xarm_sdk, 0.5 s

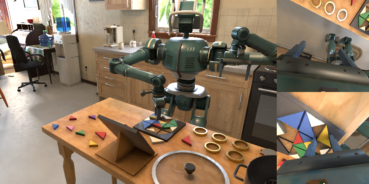R 381 -34 35, 0 0 -100, -82 -57 0, 44. L 255 318 282, 0 0 -100, 0 -100 0, 110. Base. Camera 1368 364 590, -82 -44 -36, -46 89 -1
right.set_servo_cartesian([381.1, -34.0, 35.1, 180.0, 0.0, -55.0])
right.set_gripper_position(340)
left.set_servo_cartesian([254.6, 318.4, 282.2, 180.0, -0.1, 0.0])
left.set_gripper_position(850)
base.move(0.0, 0.0, 0.0)

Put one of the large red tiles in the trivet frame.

right.set_servo_cartesian([380.7, -34.9, 55.2, 180.0, 0.0, -55.0])
base.move(-0.1, -0.1, 0.0)
